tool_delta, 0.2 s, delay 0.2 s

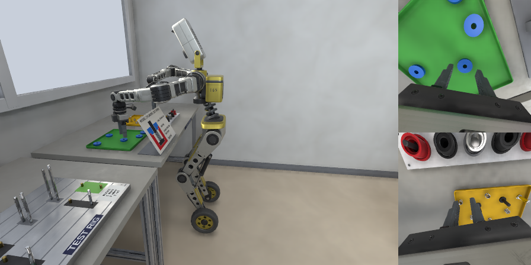R -345 358 1550, 1 100 0, 1 0 -100, 26. L -425 400 1080, 0 100 0, 60 0 -80, 52. Base. Camera 449, 0 34 94, 100 0 0

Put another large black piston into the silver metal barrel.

R449530509500499498500 L500500500
